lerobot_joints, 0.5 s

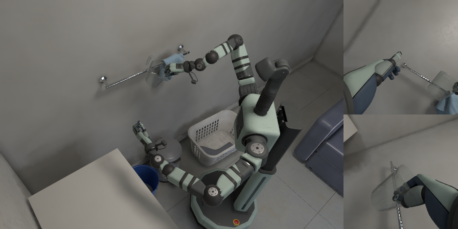R joints 152 47 56 120 57 23 -44, 552 -223 1209, 54 -23 -81, 83 29 47, 0, tips 12 32 104, 17 43 106, 3 42 105, -11 44 102. L joints 79 53 93 88 -14 -23 -14, 613 114 1158, -4 -100 2, -97 3 -25, 0, tips 54 -80 67, 19 -67 88, 4 -70 93, -11 -66 88. Torso joints 739. Camera 472 939 2191, 2 -66 -75, -99 -11 8
{"right_j1.pos": 152.0, "right_j2.pos": 46.8, "right_j3.pos": 55.6, "right_j4.pos": 119.9, "right_j5.pos": 57.2, "right_j6.pos": 22.7, "right_j7.pos": -44.1, "right_grip.pos": 0, "right_thumb_x.pos": 12.5, "right_thumb_y.pos": 32.0, "right_thumb_z.pos": 104.1, "right_index_x.pos": 17.0, "right_index_y.pos": 43.0, "right_index_z.pos": 105.7, "right_middle_x.pos": 3.3, "right_middle_y.pos": 42.1, "right_middle_z.pos": 105.2, "right_ring_x.pos": -11.0, "right_ring_y.pos": 44.1, "right_ring_z.pos": 102.3, "left_j1.pos": 79.1, "left_j2.pos": 53.2, "left_j3.pos": 93.3, "left_j4.pos": 87.6, "left_j5.pos": -13.8, "left_j6.pos": -22.6, "left_j7.pos": -13.9, "left_grip.pos": 0, "left_thumb_x.pos": 54.3, "left_thumb_y.pos": -80.5, "left_thumb_z.pos": 66.9, "left_index_x.pos": 19.2, "left_index_y.pos": -67.4, "left_index_z.pos": 87.8, "left_middle_x.pos": 4.4, "left_middle_y.pos": -70.0, "left_middle_z.pos": 92.9, "left_ring_x.pos": -10.7, "left_ring_y.pos": -66.2, "left_ring_z.pos": 88.5, "t1.pos": 739.2}

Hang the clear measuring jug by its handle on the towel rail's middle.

{"right_j1.pos": 146.3, "right_j2.pos": 50.2, "right_j3.pos": 51.2, "right_j4.pos": 121.6, "right_j5.pos": 50.2, "right_j6.pos": 31.4, "right_j7.pos": -48.9, "right_grip.pos": 0, "right_thumb_x.pos": 14.8, "right_thumb_y.pos": 59.6, "right_thumb_z.pos": 89.9, "right_index_x.pos": 15.1, "right_index_y.pos": 22.5, "right_index_z.pos": 94.8, "right_middle_x.pos": 3.9, "right_middle_y.pos": 35.4, "right_middle_z.pos": 101.5, "right_ring_x.pos": -10.0, "right_ring_y.pos": 38.8, "right_ring_z.pos": 99.7, "left_j1.pos": 79.1, "left_j2.pos": 53.2, "left_j3.pos": 93.3, "left_j4.pos": 87.6, "left_j5.pos": -13.9, "left_j6.pos": -22.6, "left_j7.pos": -13.9, "left_grip.pos": 0, "left_thumb_x.pos": 54.2, "left_thumb_y.pos": -79.9, "left_thumb_z.pos": 67.2, "left_index_x.pos": 19.1, "left_index_y.pos": -68.0, "left_index_z.pos": 88.1, "left_middle_x.pos": 4.4, "left_middle_y.pos": -70.2, "left_middle_z.pos": 93.0, "left_ring_x.pos": -10.7, "left_ring_y.pos": -66.3, "left_ring_z.pos": 88.4, "t1.pos": 739.3}
